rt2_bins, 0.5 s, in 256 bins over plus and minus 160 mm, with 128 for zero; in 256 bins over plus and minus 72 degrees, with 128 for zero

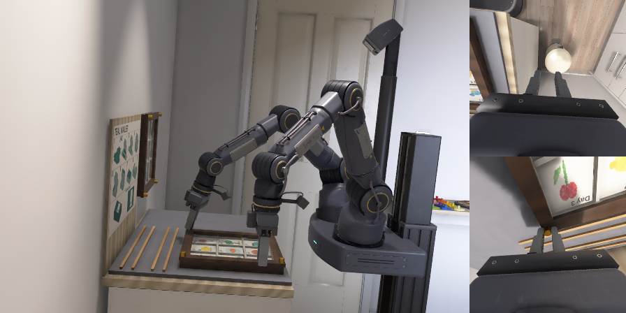R 604 30 901, 26 -6 -96, 25 97 1, 15. L 399 506 959, 0 0 -100, -1 100 0, 28. Base. Camera 520 1636 1332, -3 -99 -11, -100 2 8

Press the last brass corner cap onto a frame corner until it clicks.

0 130 128 135 128 128 128 255 129 128 128 128 128 128 191 128 128 128
